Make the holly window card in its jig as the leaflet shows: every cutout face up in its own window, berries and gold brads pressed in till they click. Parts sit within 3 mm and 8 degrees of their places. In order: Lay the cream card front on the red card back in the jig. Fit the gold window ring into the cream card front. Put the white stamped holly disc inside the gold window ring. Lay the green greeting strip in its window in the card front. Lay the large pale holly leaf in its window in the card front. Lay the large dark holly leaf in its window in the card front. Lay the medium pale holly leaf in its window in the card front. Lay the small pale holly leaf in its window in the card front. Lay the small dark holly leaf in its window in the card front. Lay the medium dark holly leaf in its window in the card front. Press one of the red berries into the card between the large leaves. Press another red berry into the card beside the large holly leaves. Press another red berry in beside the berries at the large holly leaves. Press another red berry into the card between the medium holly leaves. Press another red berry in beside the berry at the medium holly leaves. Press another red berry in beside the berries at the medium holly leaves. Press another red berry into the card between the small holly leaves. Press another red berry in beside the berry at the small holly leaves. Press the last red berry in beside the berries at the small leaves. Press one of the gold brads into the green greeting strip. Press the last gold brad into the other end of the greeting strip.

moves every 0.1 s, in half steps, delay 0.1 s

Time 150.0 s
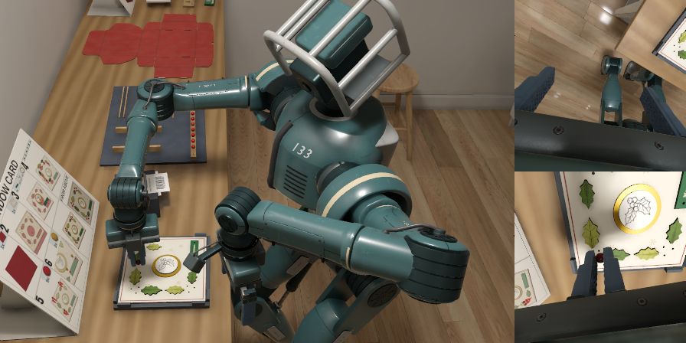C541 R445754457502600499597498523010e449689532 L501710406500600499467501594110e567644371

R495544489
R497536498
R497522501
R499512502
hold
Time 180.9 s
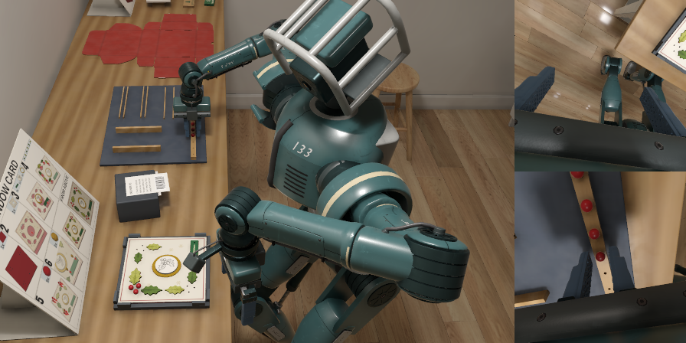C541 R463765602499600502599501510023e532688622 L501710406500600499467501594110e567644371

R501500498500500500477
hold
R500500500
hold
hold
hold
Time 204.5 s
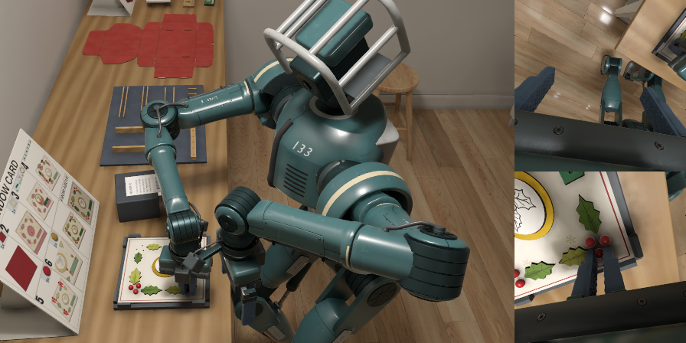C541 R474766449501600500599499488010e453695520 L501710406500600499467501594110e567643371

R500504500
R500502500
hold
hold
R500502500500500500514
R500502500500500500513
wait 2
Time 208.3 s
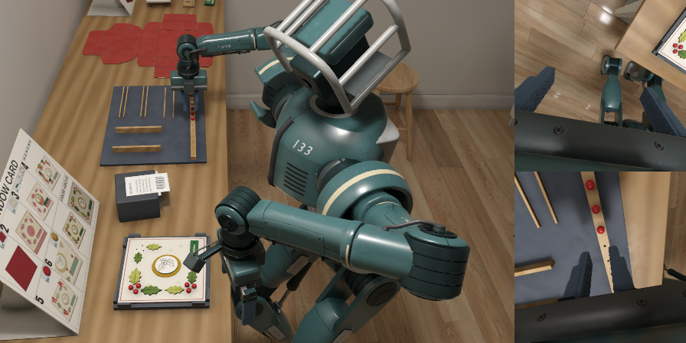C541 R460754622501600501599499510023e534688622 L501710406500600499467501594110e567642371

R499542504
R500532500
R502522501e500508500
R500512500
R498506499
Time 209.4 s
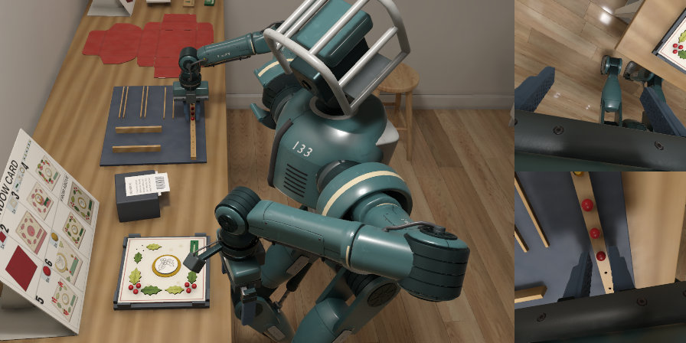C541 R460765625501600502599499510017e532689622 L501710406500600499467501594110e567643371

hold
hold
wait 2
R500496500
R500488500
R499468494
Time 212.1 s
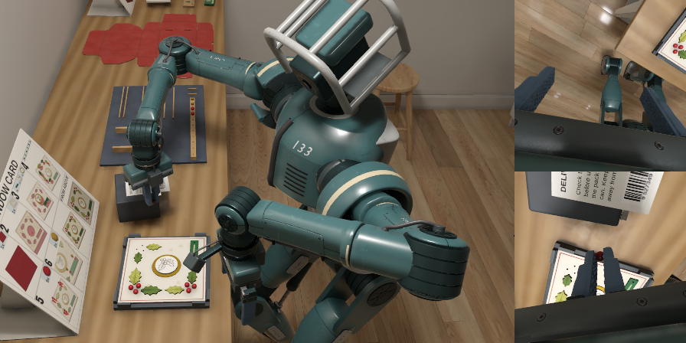C541 R446749502501600500579499562010e455683576 L501710406500600499467501594110e567643371

R487542413499488502500e478520412
R490550444499492502500e489522439
R492550470e495522468
R495542489497498501500e500520490
R498532499
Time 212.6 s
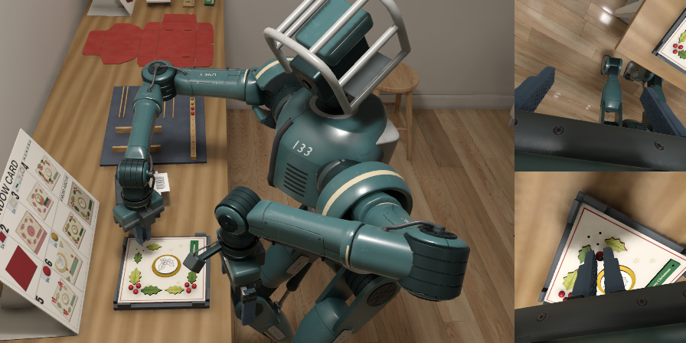C541 R443759481500600500573499568010e449688555 L501710406500600499467501594110e567643371

R496522502500500500500
R499514502
hold
hold
hold
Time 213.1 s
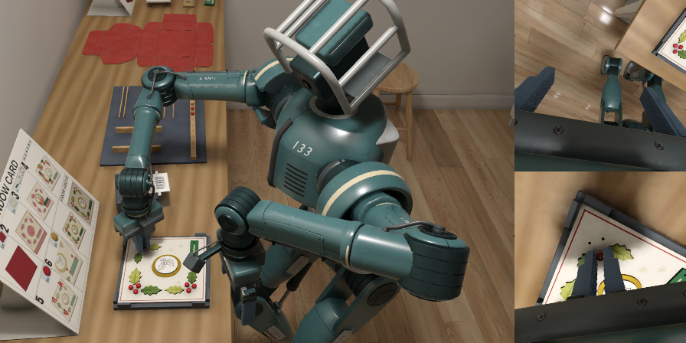C541 R443765481501600500573500569010e449691554 L501710406500600499467501594110e567643371

R499500502
R498502503
R499504502
R500508500
R500510500
R500512500
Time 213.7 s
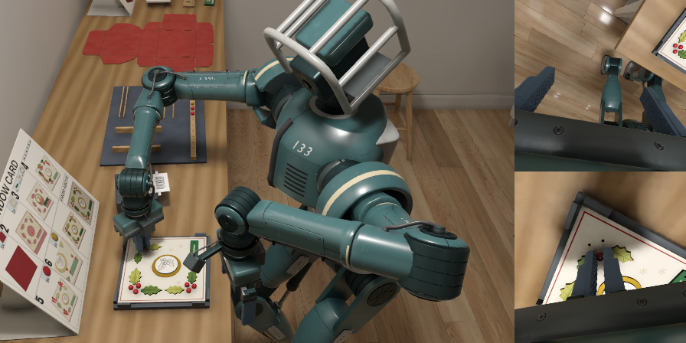C541 R443766481501600500573500569010e449691554 L501710406500600499467501594110e567643371

hold
R500504500
R500502500
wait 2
R500502500500500500514
R500502500500500500513
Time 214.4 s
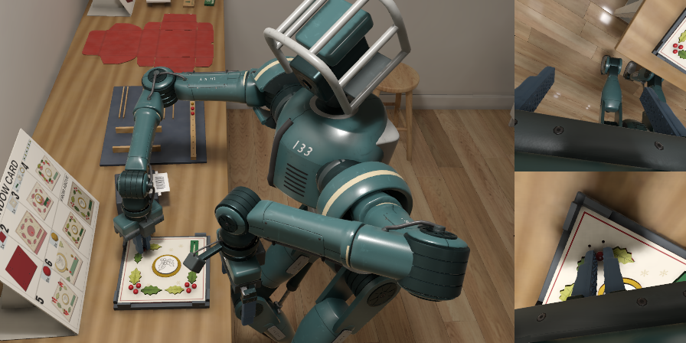C541 R443766481501600500573500569010e449692554 L501710406500600499467501594110e567643371

hold
hold
R500496500
R499488502
R500464510
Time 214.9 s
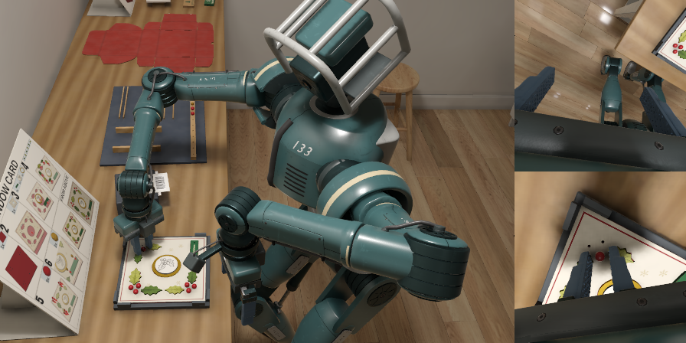C541 R443766481501600500573500569023e449692554 L501710406500600499467501594110e567643371

R505436525500502500500
R507424553500508500500
R512432586500512500500
R516450615501514498500
R518476636501516498500
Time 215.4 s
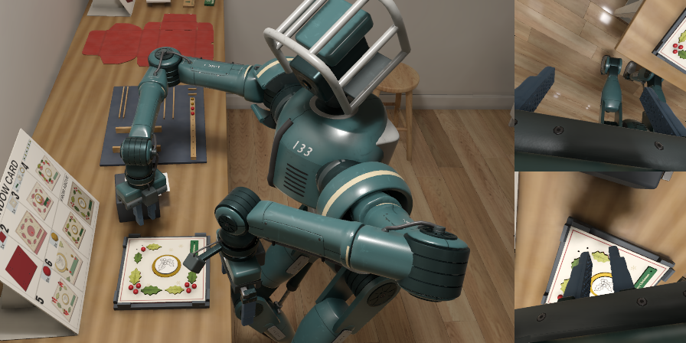C541 R444750496500600499577500564023e452684567 L501710406500600499467501594110e567643371

R519494649501518498500
R520502655501520498500e595496633
R518502653501520498500
R518502651501520498500
R518502653501518498500
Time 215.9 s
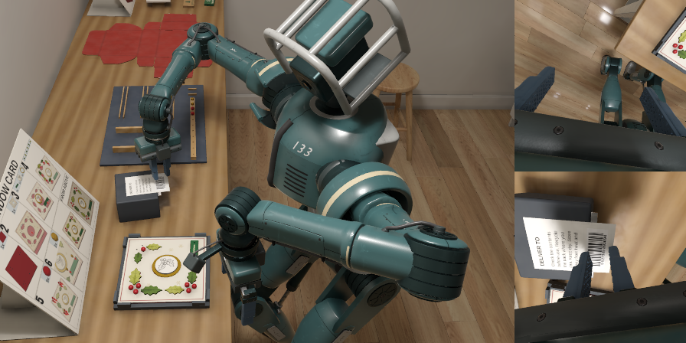C541 R449748535500600500587500550023e473683602 L501710406500600499467501594110e567643371

R518502653501518498500
R518502653501520498500
R519502652502520501500
R520502655502520501500e622508523
R517502655501518498500e607514513
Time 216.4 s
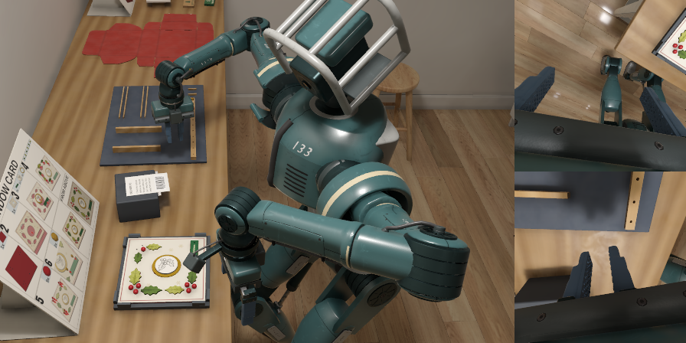C541 R453748576500600500594500534023e510686621 L501710406500600499467501594110e567643371

R515504654501518498500
R517504655502520501500
R517506648502518501500e550500498
R515514637503516499500e528504498
R512528613503514499500e516504499
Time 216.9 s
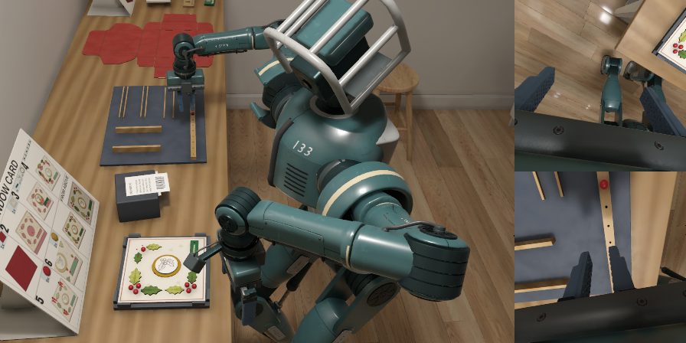C541 R458749617500600500598500518023e532688622 L501710406500600499467501594110e567643371

R509544586503512499500e503504499
R504552554
R500552524502502501500
R499546509
R499534502
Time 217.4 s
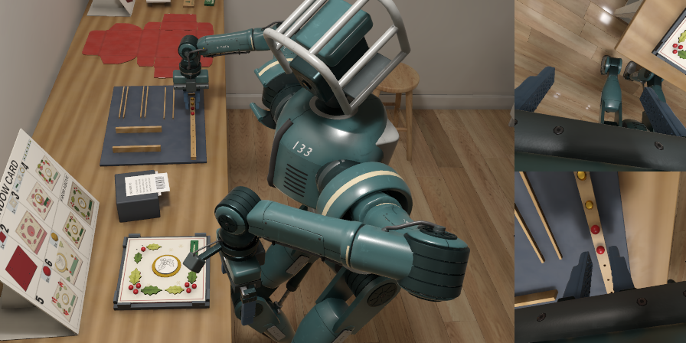C541 R460761633501600501599499511023e533689622 L501710406500600499467501594110e567643371

R500524500
R500514500
hold
hold
hold
R500500500500502500477
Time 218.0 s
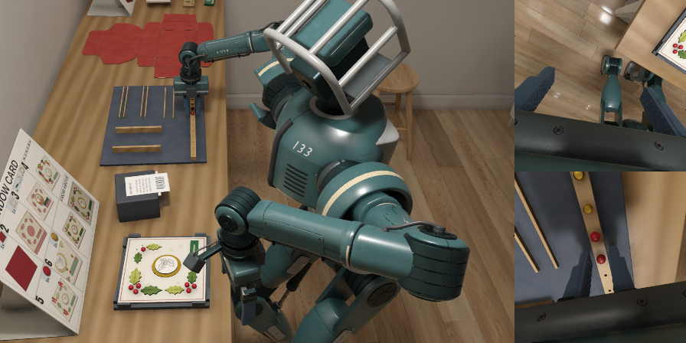C541 R460765633500600501599499511023e531689622 L501710406500600499467501594110e567643371

hold
R500500500500500500500
hold
hold
hold
R500494500
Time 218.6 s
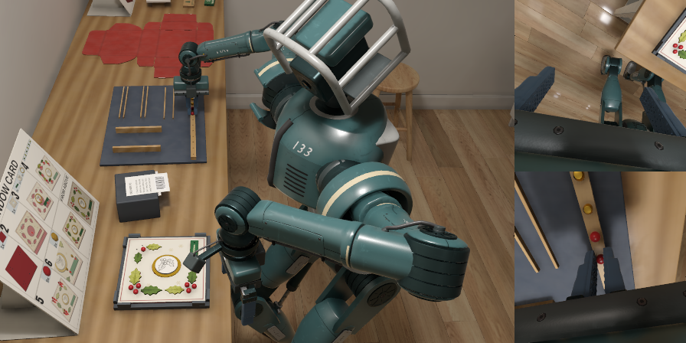C541 R460765633500600501599499510010e531689622 L501710406500600499467501594110e567643371

R500486500
R500466493e510500500
R497440483500498500500e513500499
R494430459500492500500e510496500
R490436430498488499500e500496500
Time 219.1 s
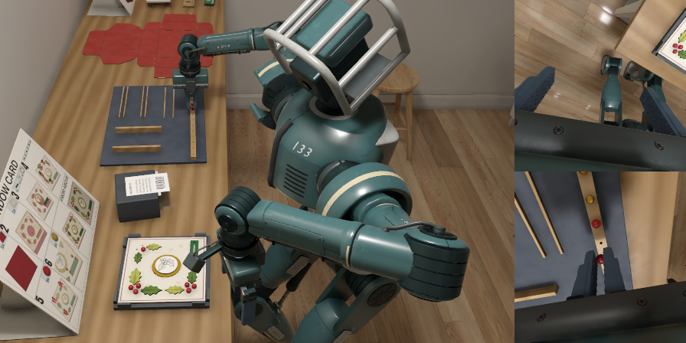C541 R459756631500600502599500511010e533689622 L501709406500600499467501594110e567643371

R485458398498484499500e487498501
R478478373498480499500e467500502
R478494356498476499500e450500502
R478498352498476499500
R479500350498476499500
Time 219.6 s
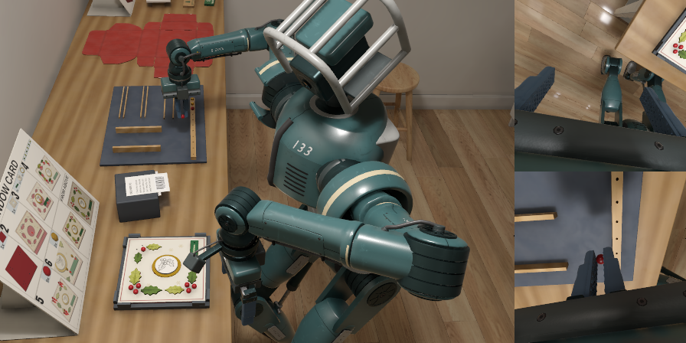C541 R455748600500600501596499529010e528688622 L501710406500600499467501594110e567642371

R478500349498476499500
R476500348497476501500
R476500348499476502500
R478500349499476502500
R477500350498476499500
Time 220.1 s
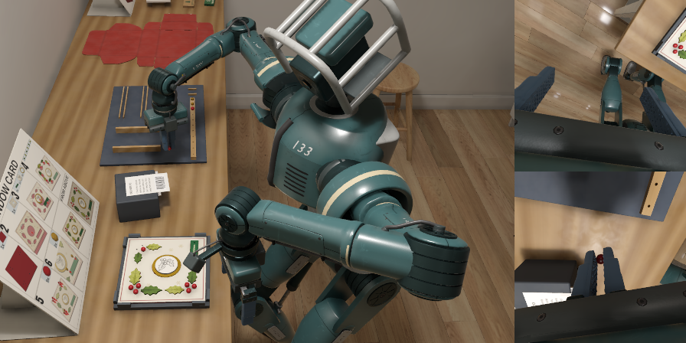C541 R449748559500600501587500549010e500685618 L501710406500600499467501594110e567643371

R476500352498476499500e369488415 Le499500502
R475498349499476502500e375486399
R475498349499476502500e388490387
R477500350497476501500e404494378
R476504355499476502500e420496370
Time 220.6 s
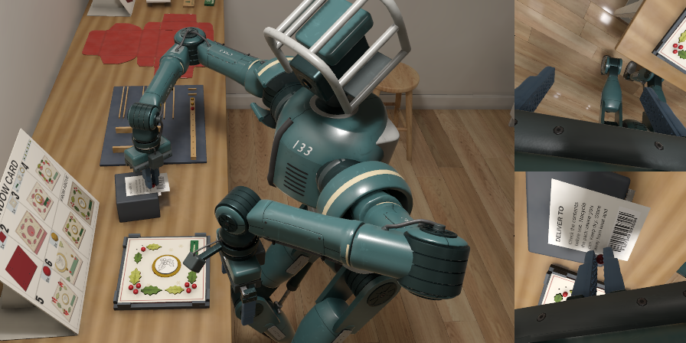C541 R443748518501600500574499568010e465683594 L501710406500600499467501594110e567642371

R477510358499476502500e435504368
R479524376499480502500e455512382
R482540403497484501500
R485550437497490501500
R490550469
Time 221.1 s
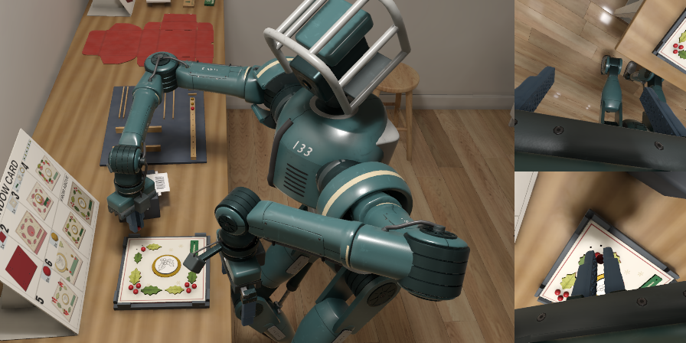C541 R439755486501600500560500580010e450685561 L501710406500600499467501594110e567643371

R494546488499498502500
R497538498
R497524501
R499512502
hold
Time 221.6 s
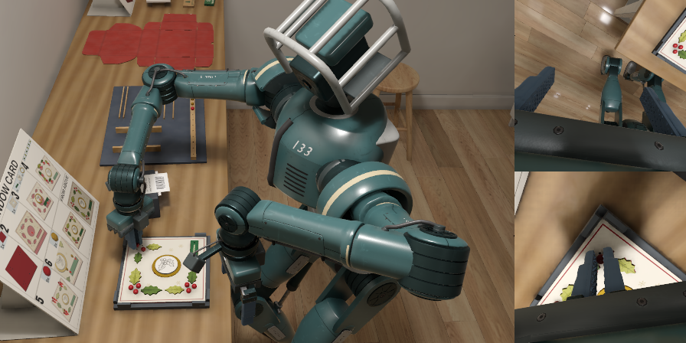C541 R438764483501600499559500581010e449690556 L501710406500600499467501594110e567642371

R500502500
hold
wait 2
R498500499
R498504499
R500506500
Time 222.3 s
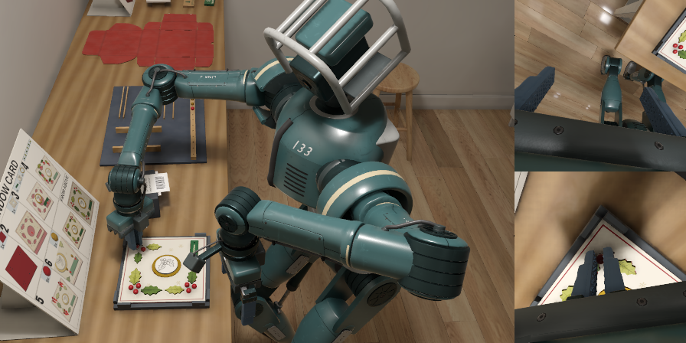C541 R438765483501600499559501581010e449691556 L501710406500600499467501594110e567643371

R500508500
R500512500
R500514500
R500506500
R500504500
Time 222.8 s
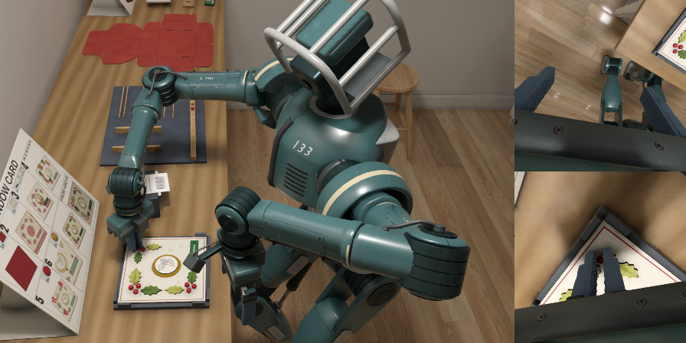C541 R438767483501600499559501581010e449692555 L501710406500600499467501594110e567642371

R500502500
hold
hold
R500502500500500500514
R500502500500500500513
hold
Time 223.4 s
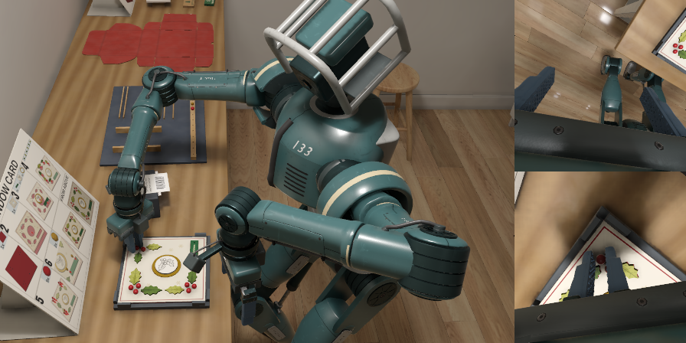C541 R438767483501600499559500581020e449692555 L501710406500600499467501594110e567643371

hold
R500496500
R499488502
R500468510500502500500
R504440522500504500500
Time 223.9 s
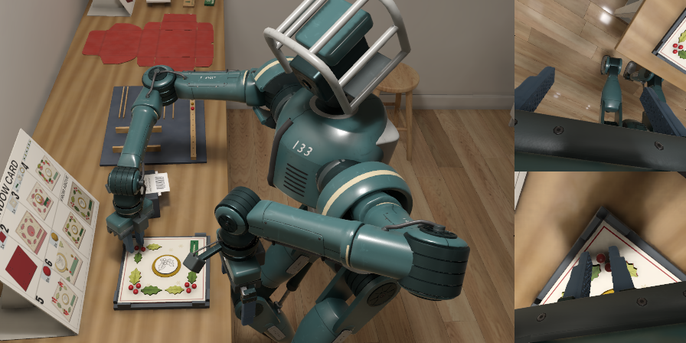C541 R438765483501600499559500581023e449691556 L501710406500600499467501594110e567643371

R507426546500506500500
R513428577500512500500
R516446608500516500500
R520472630501520498500
R520492640501522498500e568492627
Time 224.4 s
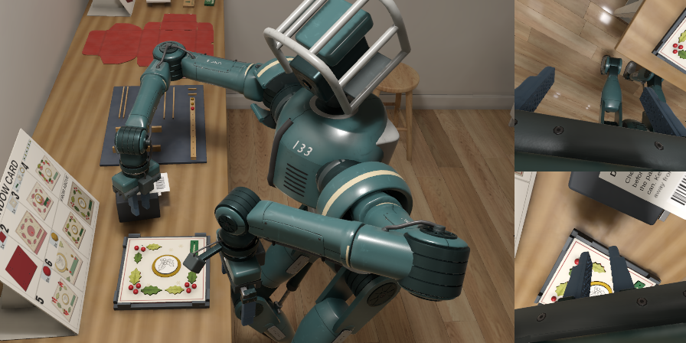C541 R440749502500600499567501574023e454683573 L501710406500600499467501594110e567643371

R522500648501522498500e585498627
R523502647501522498500e598504616
R523502650501522498500e612508606
R521502646501522498500
R521502646501522498500
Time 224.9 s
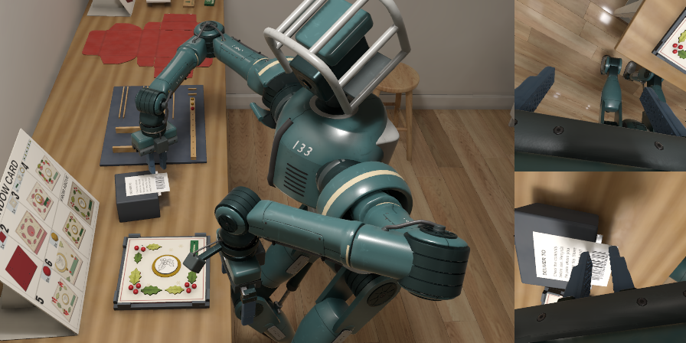C541 R446748542500600499581501559023e478683606 L501710406500600499467501594110e567643371

R520502647501524498500
R521502646503522499500
R520502647503522499500e618514530
R518502646501522498500
R518502646500522500500
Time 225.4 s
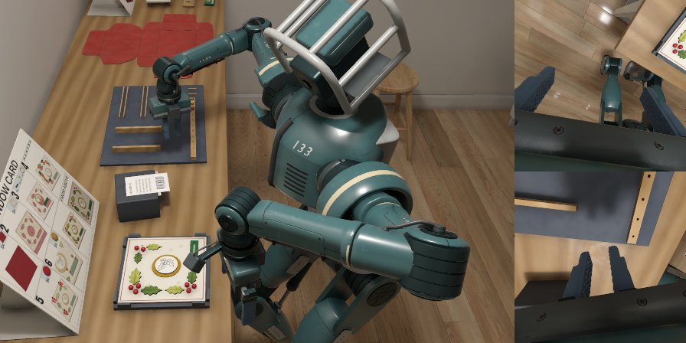C541 R451748581500600500591500541023e511686621 L501710406500600499467501594110e567643371

R522502648503522499500
R521502646503522499500e560506500
R518502646503524499500e544506499
R518508639502522501500e526506498
R516518628502520501500e513502499
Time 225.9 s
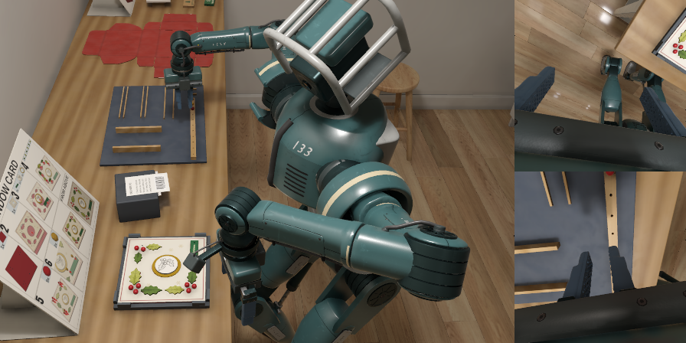C541 R456748620501600500598499521023e530688622 L501710406500600499467501594110e567643371

R512532603503516499500e500500500
R506544572503510499500e490504500
R502550543503506499500
R499548519
R501544506
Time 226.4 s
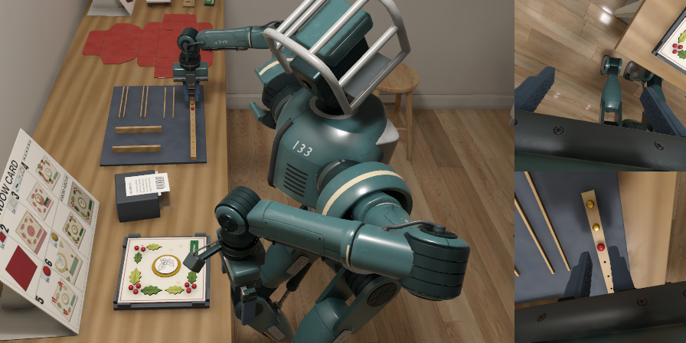C541 R459758641501600501599499511023e531689622 L501709406500600499467501594110e567643371

R499532502
R498522499
R498512499
hold
hold
